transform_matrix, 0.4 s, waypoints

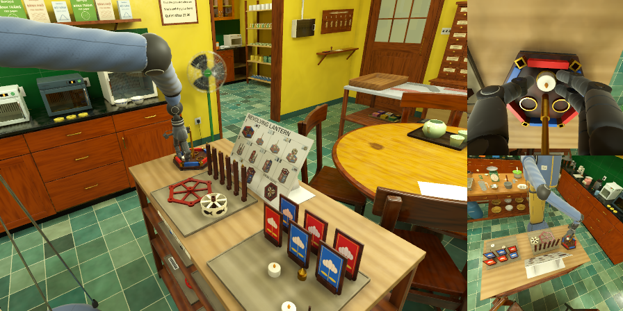R 842 90 44, 5 -1 -100, 12 99 0, 40, tips 0 -32 176, 15 30 178, -15 31 178. Base. Camera 307 -1088 679, 52 72 -45, 80 -60 -5
matrix: -0.991 0.120 0.052 0.842 0.119 0.993 -0.008 0.090 -0.052 -0.002 -0.999 0.044; gripper: 0.040; thumb: 0.000 -0.032 0.176; index: 0.015 0.030 0.178; middle: -0.015 0.031 0.178
base: 0.000 0.000 0.000

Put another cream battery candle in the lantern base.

matrix: -0.991 0.120 0.052 0.838 0.119 0.993 -0.008 0.067 -0.053 -0.001 -0.999 0.106; gripper: 0.041; thumb: 0.000 -0.033 0.176; index: 0.015 0.032 0.178; middle: -0.015 0.032 0.178
